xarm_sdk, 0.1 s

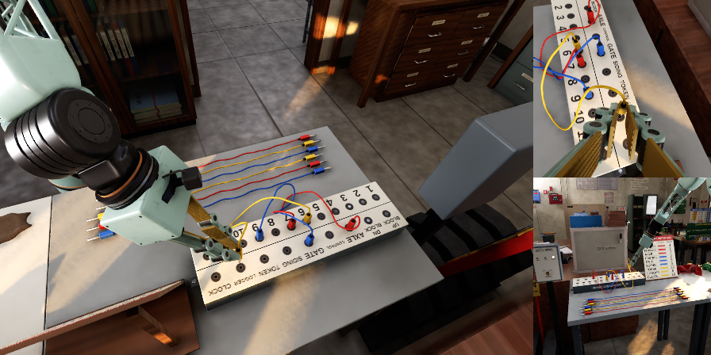R 402 -756 165, 46 -20 -86, -41 -91 0, 13. Base. Camera 361 -997 700, 27 56 -79, 93 -38 5
arm.set_servo_cartesian([402.2, -756.0, 164.8, -180.0, -30.2, -24.1])
arm.set_gripper_position(61)
base.move(0.0, 0.0, 0.0)

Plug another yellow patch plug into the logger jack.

arm.set_servo_cartesian([401.7, -755.1, 143.8, -180.0, -30.2, -24.1])
arm.set_gripper_position(0)
